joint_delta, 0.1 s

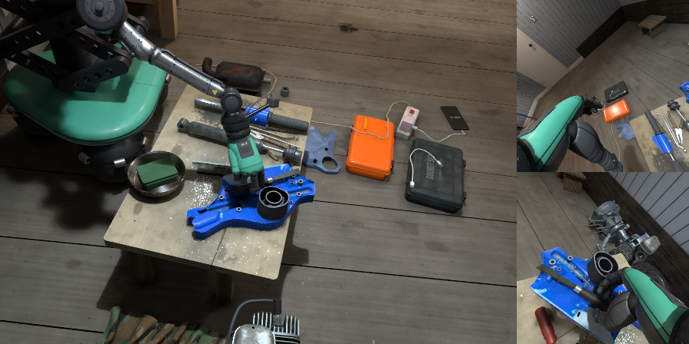R joints 43 30 -23 48 8 -47 77, 580 -457 70, 2 15 -99, 46 -88 -13, 26, tips 15 26 124, 24 69 125, 6 67 125, -10 43 56, -22 42 51. L joints 67 -1 -50 94 4 -99 51, 592 -76 426, 0 0 -100, -100 0 0, 96, tips 15 12 123, 21 -106 124, 4 -106 125, -13 -107 122, -28 -104 102. Torso joints 69. Camera 590 -1219 929, 1 68 -74, 99 8 8

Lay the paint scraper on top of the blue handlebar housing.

R435551528655526413504524t500486500i500514500m500514500r500498506l501498505 L500500500501500500500500
